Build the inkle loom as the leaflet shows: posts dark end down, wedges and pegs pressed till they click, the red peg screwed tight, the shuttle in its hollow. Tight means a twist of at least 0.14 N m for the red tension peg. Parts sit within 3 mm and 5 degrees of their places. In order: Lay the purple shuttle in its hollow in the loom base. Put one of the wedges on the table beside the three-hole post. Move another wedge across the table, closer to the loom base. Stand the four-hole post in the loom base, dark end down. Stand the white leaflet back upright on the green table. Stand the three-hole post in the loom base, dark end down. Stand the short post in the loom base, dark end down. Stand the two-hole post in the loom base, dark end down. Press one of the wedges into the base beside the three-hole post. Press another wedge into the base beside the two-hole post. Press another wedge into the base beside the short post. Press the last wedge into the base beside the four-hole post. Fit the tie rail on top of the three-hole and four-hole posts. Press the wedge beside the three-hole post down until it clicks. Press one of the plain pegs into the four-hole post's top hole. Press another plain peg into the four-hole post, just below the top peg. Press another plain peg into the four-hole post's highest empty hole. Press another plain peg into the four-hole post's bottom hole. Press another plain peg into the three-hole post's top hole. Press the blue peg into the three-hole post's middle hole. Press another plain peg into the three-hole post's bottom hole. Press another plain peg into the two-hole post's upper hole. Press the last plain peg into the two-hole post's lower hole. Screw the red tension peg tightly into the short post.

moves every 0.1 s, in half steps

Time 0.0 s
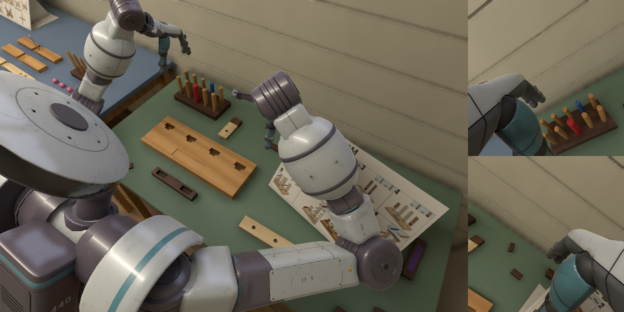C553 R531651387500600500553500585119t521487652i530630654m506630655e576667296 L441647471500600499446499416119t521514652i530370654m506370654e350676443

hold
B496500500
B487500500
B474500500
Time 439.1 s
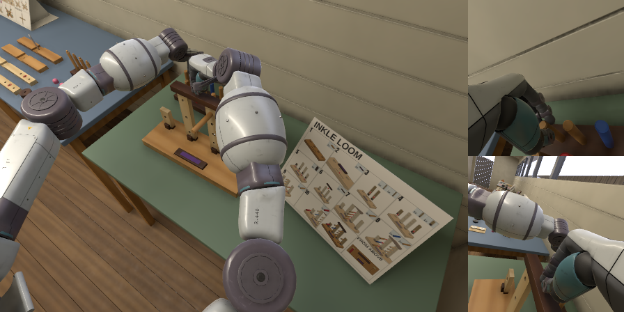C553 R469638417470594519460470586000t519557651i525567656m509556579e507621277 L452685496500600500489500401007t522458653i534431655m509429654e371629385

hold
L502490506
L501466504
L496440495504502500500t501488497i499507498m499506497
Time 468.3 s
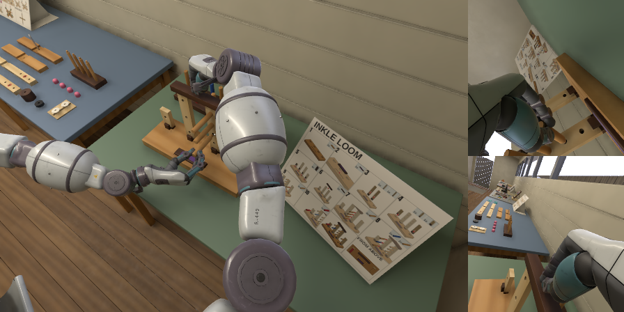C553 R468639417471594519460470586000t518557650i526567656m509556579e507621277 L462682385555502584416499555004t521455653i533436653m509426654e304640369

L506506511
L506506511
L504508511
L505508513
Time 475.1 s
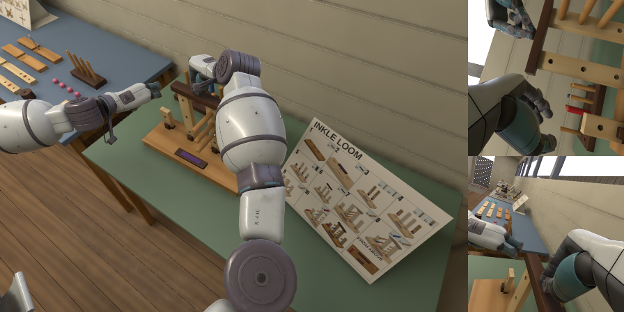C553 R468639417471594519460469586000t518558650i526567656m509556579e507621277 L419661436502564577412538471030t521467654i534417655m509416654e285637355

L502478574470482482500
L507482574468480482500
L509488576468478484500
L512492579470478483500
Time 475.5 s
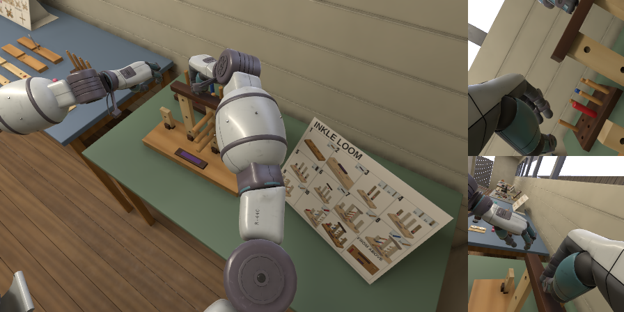C553 R468639417471594519460469586000t518558650i526567656m509556579e507621277 L420655450502580560424540449030t521467654i534417655m509416654e293636362

L516500582471478485500
L518506583471476485500
Re500516504 L525516585472474487500e569478540
L530524587473472491500
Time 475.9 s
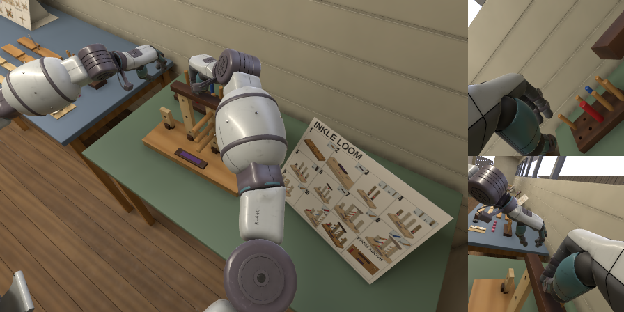C553 R468639417471594519460469586000t518558650i526567656m509556579e507621277 L423655462503589545436536432030t521467654i534417655m509416654e305633369

L533530588476470492500
L537544588474470495500
L540550590476468494500
L544556590475468496500e615488538
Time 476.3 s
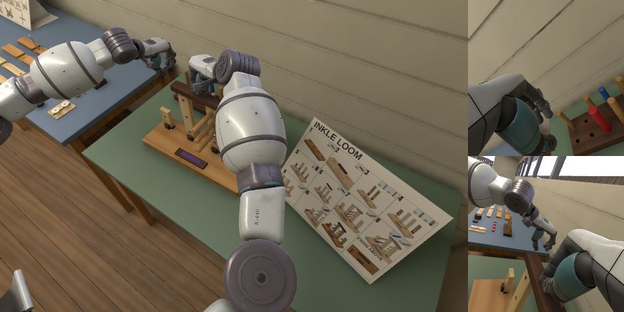C553 R468639417471594519460469586000t518558650i526567656m509556579e507621277 L429660478501596527453525415030t521467654i534417655m509416654e324629378

L544560590478468498500e621488533
L544560590478468498500
L542558583480470497500
L536552574482474498500
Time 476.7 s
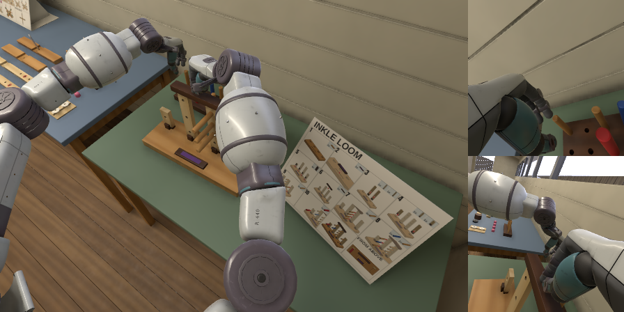C553 R469639417471594519460469586000t518558650i526567656m509556579e507621277 L438671495500600508476508403030t521467654i534417655m509416654e350628384

L529544562487480500500
L522536547490484502500
L515526535494490500500
hold
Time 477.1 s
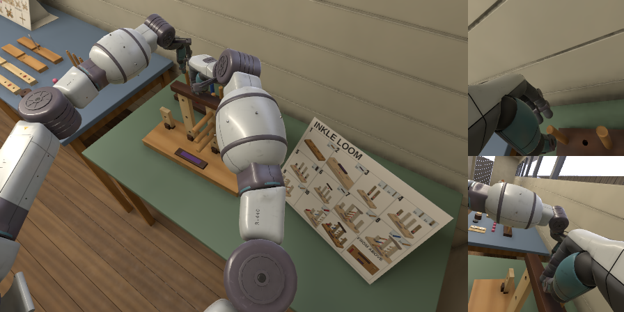C553 R469639417471594519460469586000t518558650i526567656m509556579e507621277 L442676502501600500487500401030t521467654i534417655m509416654e371629385

hold
L501510508
hold
R500542513
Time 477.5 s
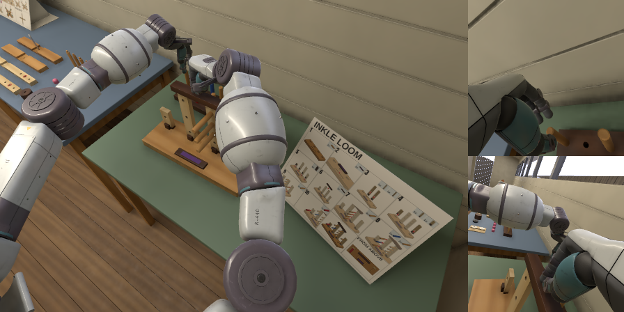C553 R468639417471594519460469586000t517558650i526567656m509556579e507621277 L443677504501600500488500401030t521467654i534417655m509416654e372629385

L501516508
L498522507
L498532507501498502500
L498538507
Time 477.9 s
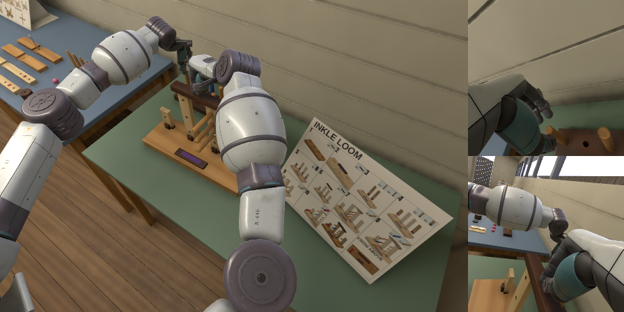C553 R468639417471594519460469586000t518558650i526567656m509556579e507621277 L442679504500600500488500401030t521467654i534417655m509416654e371630385

L499540509
L499536509
L503530507
L502524506e496500500
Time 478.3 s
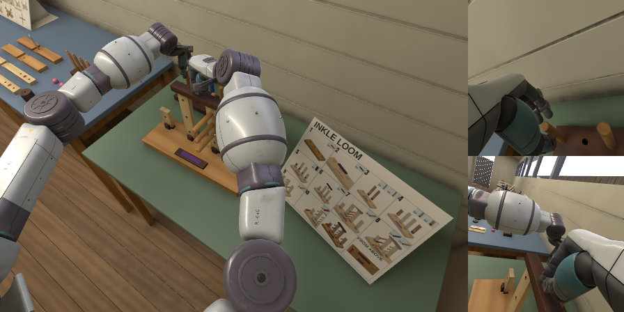C553 R469639417471594519460469586000t518558650i526567656m509556579e507621277 L442684504500600501489501401030t521467654i534417655m509416654e371633385

L502518506e498498501
Le501496502
hold
L503510507
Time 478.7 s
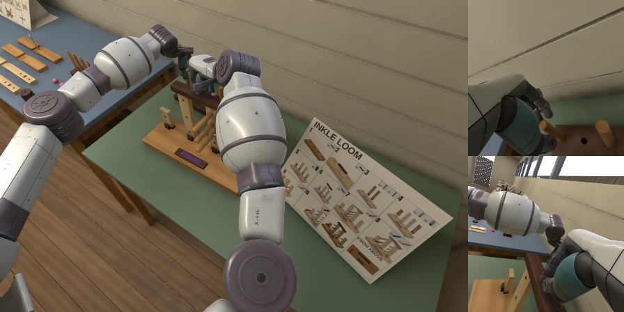C553 R469639417471594519460469586000t518558650i526567656m509556579e507621277 L442685504500600501489501401030t521467654i534417655m509416654e371632385

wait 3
L502514506
hold
hold
L501510508
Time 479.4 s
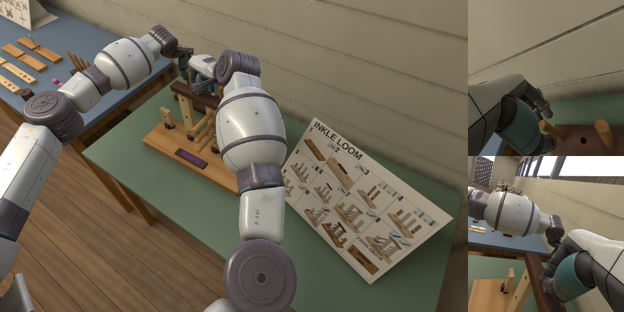C553 R469639417471594519460469586000t518558650i526567656m509556579e507621277 L442686504500600501489501401030t521467654i534417655m509416654e370632385

hold
hold
Lt500496499i500503500m500502500
Lt500494499i500505500m500504500
Lt500494500i500505500
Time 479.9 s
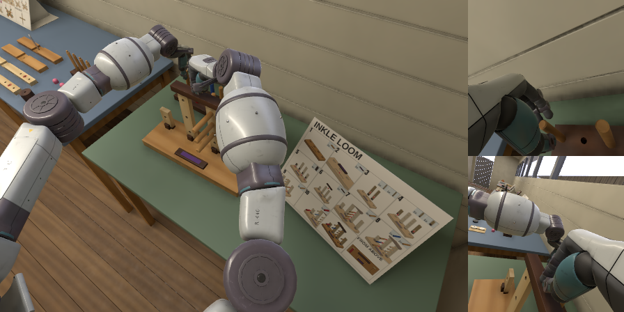C553 R469639417471594519460469586000t518558650i526567656m509556579e507621277 L442686504500600501489501401025t521464653i534419655m509418654e370632385

Li500505500m500504500
Lt500497500i500505500m500504500
Lt500496500i500505500m500504500
Lt500495500i500505500m500504500
